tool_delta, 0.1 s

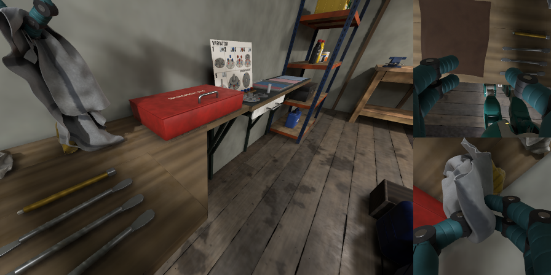R -307 -33 298, -26 95 19, -96 -23 -15, 0, tips 0 -6 141, 12 10 145, -12 9 144. L -362 -129 0, -15 98 14, 69 0 72, 50, tips 0 34 145, 12 -33 147, -12 -33 147. Base. Head -46 32. Camera 1063, 0 53 85, 100 0 0

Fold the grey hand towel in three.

R495507464496495490500t500521487i500479490m500482491 L500500500500500500501t500500500i500500500m500500500 B500500500
